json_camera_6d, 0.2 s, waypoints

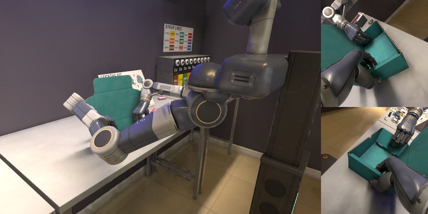R -87 106 1119, 16 97 17, -58 24 -78, 3, tips 15 37 124, 21 55 126, 4 54 125, -12 51 121, -27 51 108. L -248 142 952, 1 91 42, -67 32 -67, 39, tips 15 -20 124, 21 -74 125, 4 -75 125, -12 -75 122, -28 -74 109. Base. Camera 1368, 4 -95 -31
{"right": {"position": [-0.087, 0.106, 1.119], "rotation": [0.801, -0.029, -0.598, -0.575, 0.237, -0.783], "gripper": 0.003, "thumb": [0.015, 0.037, 0.124], "index": [0.021, 0.055, 0.126], "middle": [0.004, 0.054, 0.125], "ring": [-0.012, 0.051, 0.121], "little": [-0.027, 0.051, 0.108]}, "left": {"position": [-0.248, 0.142, 0.952], "rotation": [0.746, 0.273, -0.607, -0.665, 0.321, -0.674], "gripper": 0.039, "thumb": [0.015, -0.020, 0.124], "index": [0.021, -0.074, 0.125], "middle": [0.004, -0.075, 0.125], "ring": [-0.012, -0.075, 0.122], "little": [-0.028, -0.074, 0.109]}, "base": [0.000, 0.000, 0.000]}

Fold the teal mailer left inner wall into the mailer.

{"right": {"position": [-0.087, 0.113, 1.122], "rotation": [0.800, -0.038, -0.599, -0.575, 0.241, -0.782], "gripper": 0.000, "thumb": [0.011, 0.068, 0.108], "index": [0.019, 0.031, 0.114], "middle": [0.004, 0.048, 0.123], "ring": [-0.012, 0.047, 0.120], "little": [-0.027, 0.051, 0.108]}, "left": {"position": [-0.252, 0.146, 0.951], "rotation": [0.750, 0.275, -0.602, -0.660, 0.242, -0.711], "gripper": 0.031, "thumb": [0.015, -0.024, 0.123], "index": [0.021, -0.069, 0.125], "middle": [0.004, -0.071, 0.125], "ring": [-0.012, -0.074, 0.122], "little": [-0.028, -0.070, 0.109]}, "base": [0.000, 0.000, 0.000]}
